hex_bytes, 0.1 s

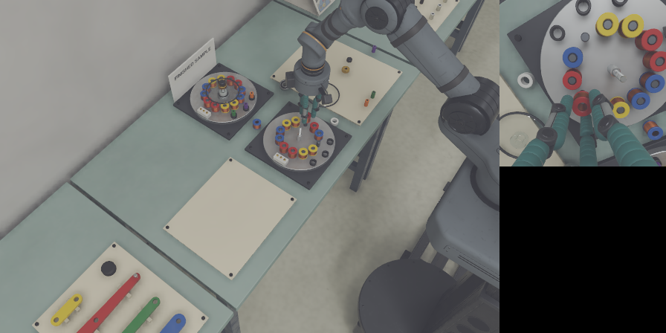R 154 1108 911, 1 100 0, -38 0 -92, 26. Base. Camera 2035, -2 84 55, 100 2 0

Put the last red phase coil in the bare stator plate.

8047FB835800800800DD1800800800
